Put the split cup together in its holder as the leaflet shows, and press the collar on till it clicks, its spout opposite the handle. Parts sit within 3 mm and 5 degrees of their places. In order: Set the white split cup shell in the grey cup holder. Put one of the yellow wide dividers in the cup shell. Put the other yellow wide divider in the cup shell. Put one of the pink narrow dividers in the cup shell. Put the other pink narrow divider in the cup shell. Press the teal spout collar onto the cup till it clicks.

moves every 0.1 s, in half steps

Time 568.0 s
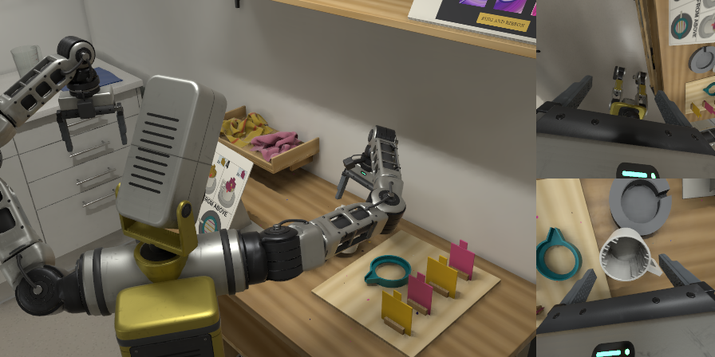C530 R549727592467594492435484574110e556685526 L396645548500600500598500517110e352624503

R485546498501502502500
R483548496
R485546495
R488536496
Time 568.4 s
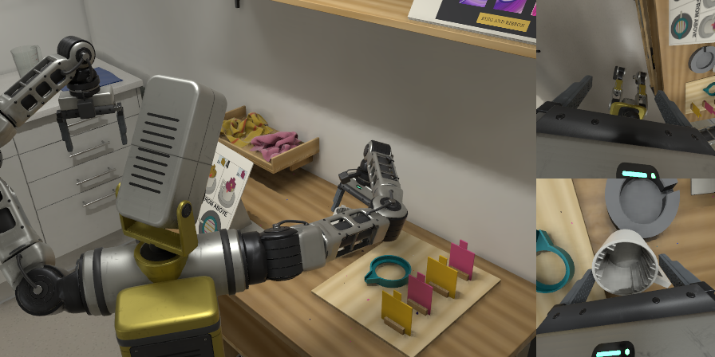C530 R546737591466594492436483575110e557689524 L396645548500600500598500517110e352624503

R491526496
R494514499
hold
hold
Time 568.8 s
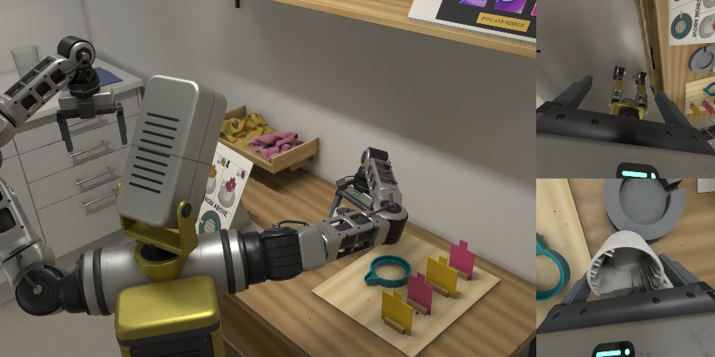C530 R544741591466594492436483575110e557690523 L396645548500600500598500517110e352624503

R500500500500500500460
R500500500500500500460
R500500500500500500460
R500500500500500500490
R500500500500500500490
R500500500500500500490
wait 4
